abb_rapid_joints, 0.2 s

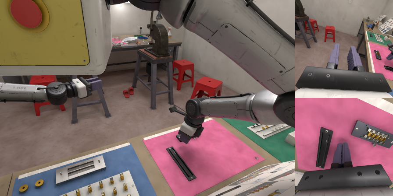R joints -47 50 -2 113 42 -51 -31, 158 -417 54, 11 13 -99, 75 -66 0, 1. L joints 28 32 -85 107 -84 -25 117, 371 -43 221, 56 -83 0, -83 -56 0, 24. Torso joints 547. Base. Camera -339 -189 554, 86 -11 -51, -10 -99 3
T_ROB_R: MoveAbsJ [-46.8,49.7,-1.6,112.7,41.7,-50.6,-30.6], vmax, fine, tool0;
T_ROB_R: g_MoveTo 0.6;
T_ROB_L: MoveAbsJ [27.7,32.0,-85.0,107.1,-83.6,-24.8,116.5], vmax, fine, tool0;
T_ROB_L: g_MoveTo 23.5;
Set_torso [546.8];
Set_base [0.0,0.0,0.0];

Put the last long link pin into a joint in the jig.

T_ROB_R: MoveAbsJ [-43.4,47.4,0.3,110.7,43.0,-52.0,-25.6], vmax, fine, tool0;
T_ROB_R: g_MoveTo 0.0;
T_ROB_L: MoveAbsJ [27.7,32.0,-85.0,107.1,-83.7,-24.7,116.6], vmax, fine, tool0;
